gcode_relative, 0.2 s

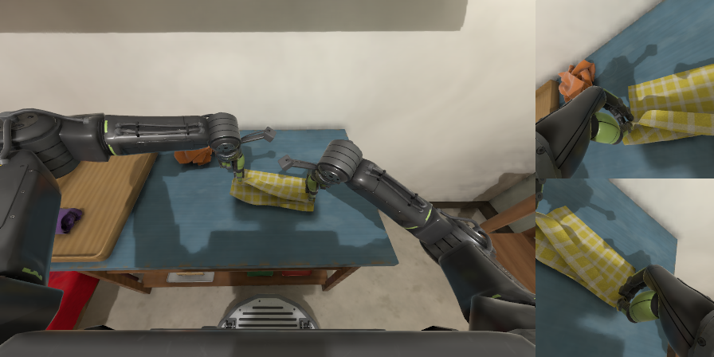R 419 -127 843, -22 3 -97, 97 -10 -22, 0, tips 16 44 122, 23 53 124, 7 52 124, -10 43 56, -22 42 51. L 485 89 851, -24 -5 -97, -95 -20 25, 0, tips 16 -42 123, 24 -55 125, 6 -54 124, -10 -43 56, -22 -42 51. Base. Head 0 51. Camera 99 0 1331, 62 0 -78, 0 -100 0

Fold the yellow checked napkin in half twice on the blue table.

T1 G91 G1 X-11.6 Y2.5 Z-1.7 A0.0 B-0.8 C0.0 S0.1
T2 G91 G1 X-4.5 Y-0.5 Z-1.1 A0.0 B0.0 C0.0 S0.5
